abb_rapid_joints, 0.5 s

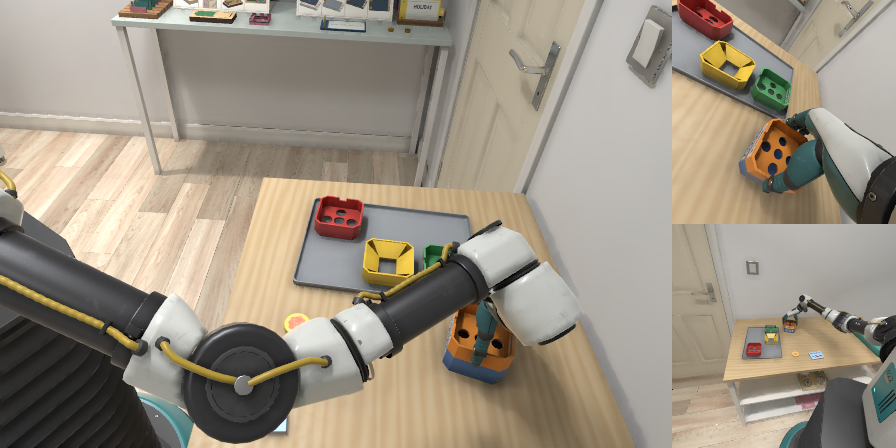R joints 30 60 61 77 -71 -43, 473 -624 61, 0 2 -100, 96 28 1, 87, tips 16 -4 125, 21 100 126, 4 98 125, -12 98 122, -28 105 101. Torso joints 287. Base. Camera -10 -652 632, 64 40 -66, 56 -83 4
MoveAbsJ [29.9,59.5,61.4,77.5,-71.1,-42.7], vmax, fine, tool0;
g_MoveTo 87.4;
Set_thumb [15.6,-3.7,124.6];
Set_index [21.2,99.6,125.9];
Set_middle [4.1,97.8,125.3];
Set_ring [-12.4,97.7,121.7];
Set_little [-28.2,105.4,101.5];
Set_torso [287.0];
Set_base [0.0,0.0,0.0];

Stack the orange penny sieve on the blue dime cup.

MoveAbsJ [28.7,60.1,62.5,78.3,-70.6,-42.1], vmax, fine, tool0;
g_MoveTo 86.2;
Set_thumb [15.8,-4.9,124.6];
Set_index [21.0,99.9,125.9];
Set_middle [4.0,98.5,125.4];
Set_ring [-12.5,98.3,121.7];
Set_little [-28.2,106.4,100.5];
Set_base [0.1,0.0,0.0];
